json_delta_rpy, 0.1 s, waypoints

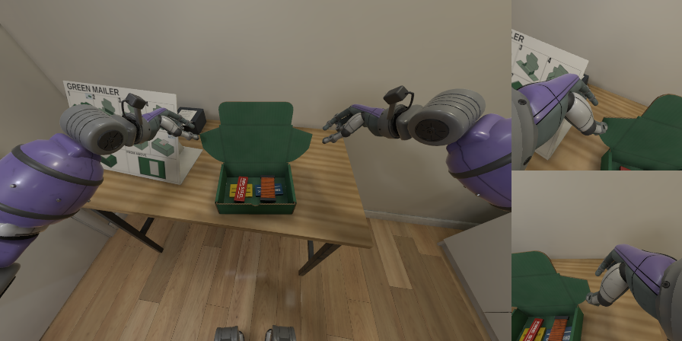R 546 -197 1015, 18 63 -75, 96 -26 1, 26, tips 15 18 124, 15 75 126, 6 43 74, -10 40 66. L 573 187 1001, 31 -67 -67, -91 -42 0, 26, tips 15 -18 124, 15 -75 125, 6 -44 74, -10 -40 66. Base. Head 0 50. Camera 164 0 1308, 64 0 -77, 0 -100 0

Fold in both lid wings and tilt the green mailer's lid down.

{"right": {"position": {"x": 17.7, "y": 7.0, "z": -8.9}, "rotation": {"roll": 5.3, "pitch": -1.1, "yaw": -7.8}, "grip": 0.26, "thumb": {"thumb_x": 0.1, "thumb_y": 0.5, "thumb_z": 0.1}, "middle": {"middle_x": -0.1, "middle_y": 0.1, "middle_z": 0.4}, "ring": {"ring_x": 0.0, "ring_y": 0.1, "ring_z": -0.4}}, "left": {"position": {"x": 0.8, "y": 0.2, "z": 1.0}, "thumb": {"thumb_x": -0.2, "thumb_y": -0.3, "thumb_z": -0.1}, "index": {"index_x": -0.4, "index_y": -0.2, "index_z": -0.5}, "middle": {"middle_x": -0.1, "middle_y": 0.0, "middle_z": 0.4}, "ring": {"ring_x": 0.0, "ring_y": 0.0, "ring_z": 0.6}}, "base": {"forward": 0.1, "left": -0.1, "turn_left": 0.0}, "head": {"pan": 0.6, "tilt": 0.1}}
